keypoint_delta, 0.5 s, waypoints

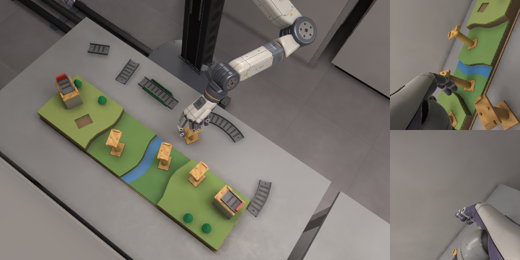R -281 860 849, 40 3 -91, -90 21 -39, 96, tips 15 -12 123, 21 106 124, 4 106 125, -13 107 122, -28 104 102. L 88 1129 519, 8 94 -32, 89 8 45, 79, tips 15 0 124, 24 -94 125, 6 -94 126, -10 -40 66, -21 -39 60. Base. Camera 2033, 7 91 41, 100 -8 0

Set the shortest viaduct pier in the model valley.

R500500500 L497532519505497498502502504t500500500i500500500m500500500r500500500l500500500 B500500500
